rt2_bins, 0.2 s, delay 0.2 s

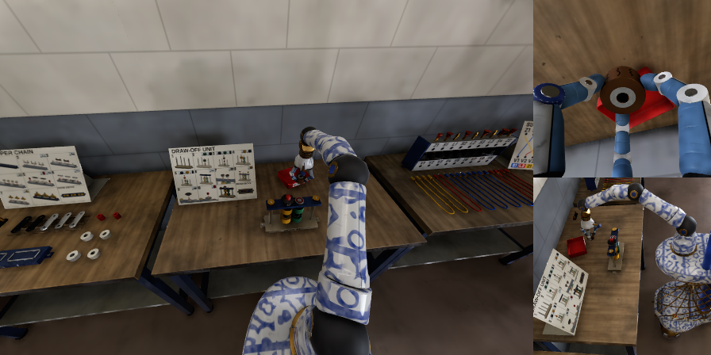R 679 -84 1001, 9 -1 -100, 73 69 6, 43, tips 0 -30 147, 27 16 147, -24 14 146. Base. Camera 23 144 1621, 73 -6 -68, -8 -100 0

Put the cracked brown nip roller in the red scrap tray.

0 128 128 128 128 128 128 205 128 128 128 128 128 128 128 128 128 147 129 128
